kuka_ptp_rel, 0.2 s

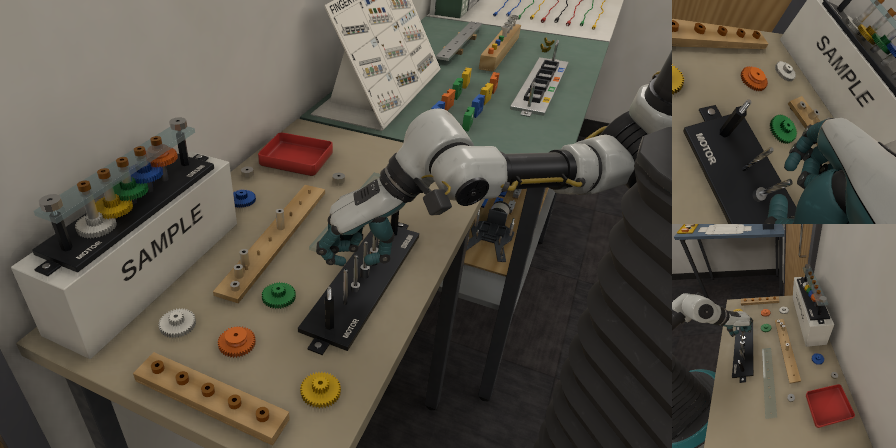R joints -11 14 112 1 -64 19, 393 -311 57, 2 0 -100, 98 -22 2, 14, tips 18 26 107, 18 68 108, 6 44 72, -10 40 62, -22 39 57. Torso joints 441. Base. Camera 605 302 608, -23 -77 -59, -96 28 0

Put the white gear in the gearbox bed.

GRIP(14.3)
SET_ring({ring_x 0.0, ring_y -0.1, ring_z 2.1})
SET_little({little_x 0.8, little_y -0.5, little_z 1.9})
